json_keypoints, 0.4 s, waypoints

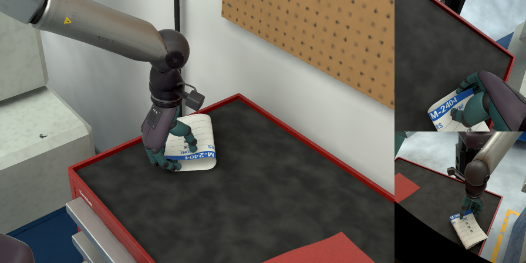R 510 -250 26, 32 -45 -83, -51 66 -55, 31, tips 15 23 124, 21 70 125, 4 70 125, -13 70 122, -28 72 110. Camera -317 -375 720, 79 9 -60, 12 -99 1
{"arm": {"points": [471.2, -196.6, 125.7, 523.2, -267.2, 39.8, 496.9, -233.3, 11.4], "thumb": [14.9, 23.2, 124.3], "index": [21.2, 69.7, 125.4], "middle": [4.3, 69.6, 125.0], "ring": [-12.7, 70.5, 121.8], "little": [-27.5, 72.4, 109.6]}}

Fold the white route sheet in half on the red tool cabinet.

{"arm": {"points": [474.7, -210.5, 128.1, 525.4, -273.0, 35.4, 498.7, -236.9, 10.7], "thumb": [14.9, 23.1, 124.4], "index": [21.3, 70.3, 125.4], "middle": [4.2, 69.8, 125.0], "ring": [-12.6, 70.1, 121.8], "little": [-27.5, 71.7, 109.6]}}
